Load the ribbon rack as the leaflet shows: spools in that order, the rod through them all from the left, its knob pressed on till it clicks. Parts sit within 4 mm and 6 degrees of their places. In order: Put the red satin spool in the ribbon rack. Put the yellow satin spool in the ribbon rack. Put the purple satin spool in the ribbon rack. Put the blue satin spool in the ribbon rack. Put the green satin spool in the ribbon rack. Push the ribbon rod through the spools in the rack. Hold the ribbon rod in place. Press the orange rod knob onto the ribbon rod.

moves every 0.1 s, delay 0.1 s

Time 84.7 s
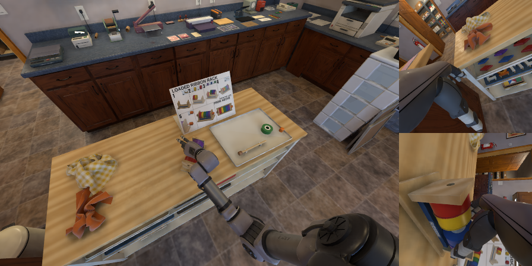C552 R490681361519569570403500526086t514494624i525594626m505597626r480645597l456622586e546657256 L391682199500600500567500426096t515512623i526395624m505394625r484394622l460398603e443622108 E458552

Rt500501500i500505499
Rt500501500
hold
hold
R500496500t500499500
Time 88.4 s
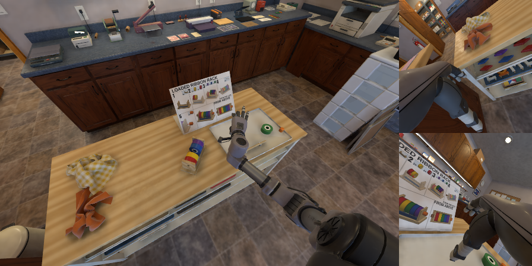C552 R546660390505576564523436574092t514493624i525599625m505600625r480645597l456622586e588647277 L391682199500600500567500426096t515512623i526395624m505394625r484394622l460398603e443622108 E458552

R530504507501512512500
R530505506501512513500
R529505506501513513500
R529506507501513512500
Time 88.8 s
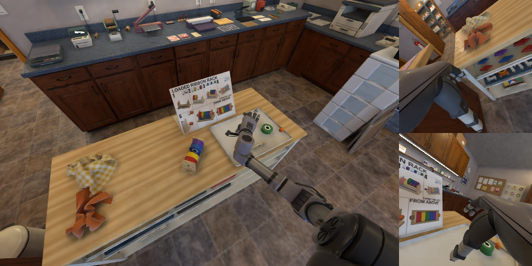C552 R559662393501576565549443566092t514493624i525599625m505600625r480645597l456622586e594643280 L391682199500600500567500426096t515512623i526395624m505394625r484394622l460398603e443622108 E458552

R530507508502512512500
R531507507502512512500
R531507506501512513500
R531505507501513513500
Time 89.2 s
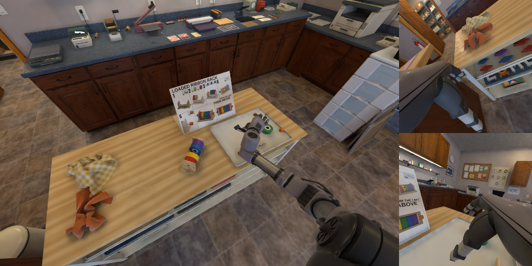C552 R570665396499575566568452555092t514493624i525599625m505600625r480645597l456622586e599639282 L391682199500600500567500426096t515512623i526395624m505394625r484394622l460398603e443622108 E458552

R531504507501513513500
R530504506501512512500
R530505506501512512500
R530505506501513512500
